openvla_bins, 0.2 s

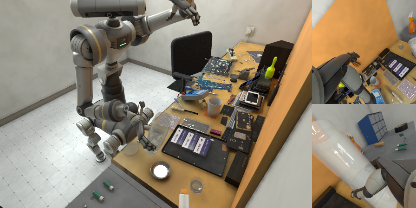R 5 157 799, 89 45 -4, -33 60 -73, 65, tips 16 1 104, 16 81 105, 3 77 106, -11 78 102, -24 80 90. L 107 -348 795, 2 79 61, -80 -35 48, 81, tips 12 31 89, 18 -110 90, 3 -111 91, -11 -111 88, -26 -105 69. Camera 744, -2 -79 -61

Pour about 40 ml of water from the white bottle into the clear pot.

124 124 134 118 126 102 161 128 128 128 128 128 128 128 128 128 128 128 128 128 128 128 128 128 128 128 128 128 255 128 128 128 128 128 128 128 128 128 128 128 128 128 128 128
